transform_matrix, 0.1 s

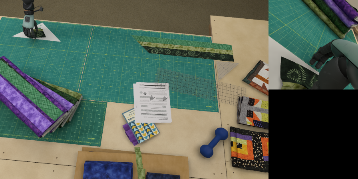R 435 -373 24, 4 -1 -100, 100 1 4, 55, tips 15 12 124, 24 82 126, 5 82 125, -14 82 122, -35 82 110. Base. Camera 1489 395 1296, -47 0 -88, -9 100 4
matrix: -0.005 0.999 0.042 0.435 1.000 0.006 -0.008 -0.373 -0.008 0.042 -0.999 0.024; gripper: 0.055; thumb: 0.015 0.012 0.124; index: 0.024 0.082 0.126; middle: 0.005 0.082 0.125; ring: -0.014 0.082 0.122; little: -0.035 0.082 0.110
base: 0.000 0.000 0.000

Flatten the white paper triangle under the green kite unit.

matrix: -0.005 0.999 0.034 0.433 1.000 0.006 -0.005 -0.373 -0.005 0.034 -0.999 0.027; thumb: 0.015 0.012 0.125; index: 0.023 0.083 0.126
